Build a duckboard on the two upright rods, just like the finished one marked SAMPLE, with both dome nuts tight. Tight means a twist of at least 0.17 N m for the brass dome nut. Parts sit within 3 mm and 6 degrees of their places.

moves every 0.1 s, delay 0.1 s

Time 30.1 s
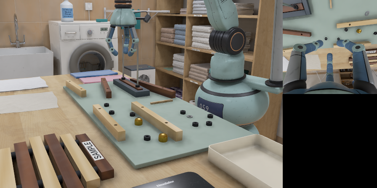C516 R483534505500600501475501403043t500471646i526515647m474514647e555445546

R485534444499537501500
R487535445499535501500
R488537447499531501500
R487536452499525501500
R488534462499519501500
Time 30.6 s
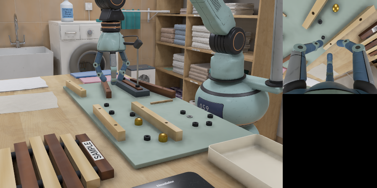C516 R475552475501600501421501439043t500471646i526515647m474514647e540463527

R491533474499514501500
R495527486499508501500
R498520495
R500512499499500500500
hold
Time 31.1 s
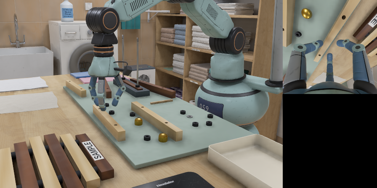C516 R472567463500600501409500458043t500471646i526515647m474514647e533478517

hold
hold
hold
hold
R499511500
R499521499
